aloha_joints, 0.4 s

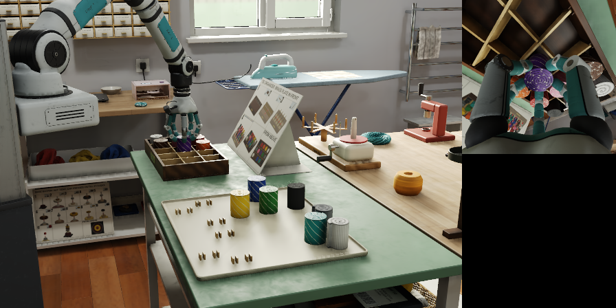R joints -21 50 91 0 38 -42, 601 208 896, 0 0 -100, 45 89 0, 47, tips 0 -31 146, 30 -10 147, 19 26 146, -18 26 147, -29 -10 146. Torso joints 780. Base. Camera -382 -1441 1396, 56 78 -28, 81 -59 -1
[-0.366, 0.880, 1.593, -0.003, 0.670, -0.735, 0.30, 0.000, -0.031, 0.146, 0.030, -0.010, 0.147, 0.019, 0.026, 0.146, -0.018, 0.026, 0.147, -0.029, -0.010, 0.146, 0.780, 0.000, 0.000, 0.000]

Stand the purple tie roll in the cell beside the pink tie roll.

[-0.368, 0.903, 1.579, -0.003, 0.660, -0.733, 0.20, 0.000, -0.021, 0.142, 0.015, -0.002, 0.140, 0.010, 0.013, 0.140, -0.008, 0.013, 0.141, -0.015, -0.005, 0.140, 0.780, 0.000, 0.000, 0.000]
